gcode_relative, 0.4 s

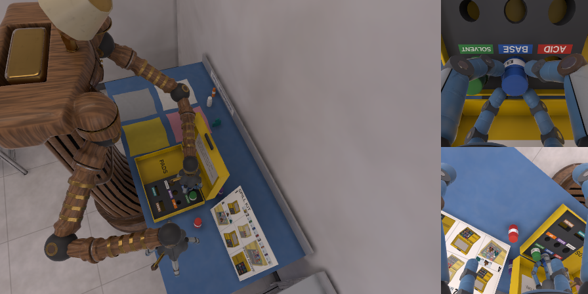R 268 -658 1139, 0 0 -100, 0 100 0, 195, tips 0 -110 179, 109 0 179, 0 109 179, -109 0 179. L 414 -292 906, 0 0 -100, -82 58 0, 45, tips 0 33 178, 33 0 179, 0 -32 179, -32 0 179. Base. Camera 289 -859 2392, 21 46 -86, 97 -24 11

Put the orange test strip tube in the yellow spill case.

T2 G91 G1 X0.0 Y-0.3 Z5.5 A0.0 B0.0 C0.0 S52.5
T2 M100 (thumb) 0.0 -1.8 0.0
T2 M100 (index) -0.9 0.0 -0.1
